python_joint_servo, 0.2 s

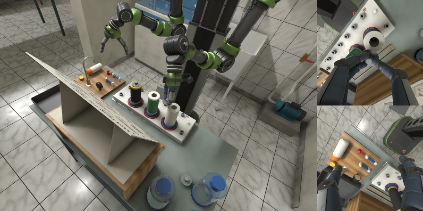R joints 36 -19 134 -11 -76 -165, 319 -420 202, 0 0 -100, -61 79 0, 126, tips 0 -75 145, 12 74 146, -12 74 146. L joints -31 9 110 -36 -98 -126, 494 50 227, 0 0 -100, 82 57 0, 8, tips 0 13 145, 12 -11 147, -12 -13 147. Torso joints 741. Base. Camera 971 207 750, -60 -25 -76, -51 85 12
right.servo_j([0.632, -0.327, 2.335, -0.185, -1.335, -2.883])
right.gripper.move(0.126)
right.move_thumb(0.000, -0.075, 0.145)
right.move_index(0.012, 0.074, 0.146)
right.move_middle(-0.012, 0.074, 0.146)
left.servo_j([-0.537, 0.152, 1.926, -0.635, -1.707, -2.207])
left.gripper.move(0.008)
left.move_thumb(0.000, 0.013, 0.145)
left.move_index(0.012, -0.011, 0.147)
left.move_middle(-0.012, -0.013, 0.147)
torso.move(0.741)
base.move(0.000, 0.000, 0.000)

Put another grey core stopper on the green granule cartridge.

right.servo_j([0.632, -0.327, 2.335, -0.184, -1.335, -2.883])
left.servo_j([-0.678, 0.203, 1.867, -0.679, -1.777, -2.100])
left.gripper.move(0.000)
left.move_thumb(0.000, 0.006, 0.143)
left.move_index(0.012, -0.007, 0.144)
left.move_middle(-0.012, -0.005, 0.144)
